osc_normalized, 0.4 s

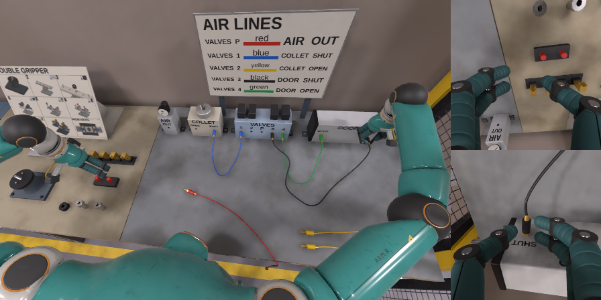R 588 -568 81, 17 -12 -98, -5 99 -13, 21, tips 0 -19 146, 12 18 147, -12 19 147. L 348 321 164, 10 -1 -99, 16 99 1, 40, tips 0 29 145, 12 -28 147, -12 -28 146. Base. Camera 106 -171 732, 51 14 -85, 13 -99 -8

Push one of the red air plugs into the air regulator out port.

[-0.252, 0.084, 0.104, 0.000, 0.000, 0.000, 0.65, 0.000, -0.007, 0.000, 0.000, 0.000, 0.000, 0.000, 0.000, 0.000, 0.000, 0.000, 0.000, 0.000, 0.000, 0.000, 0.37, 0.000, 0.000, 0.000, 0.000, 0.000, 0.000, 0.000, 0.000, 0.000, 0.000, 0.000, 0.000]
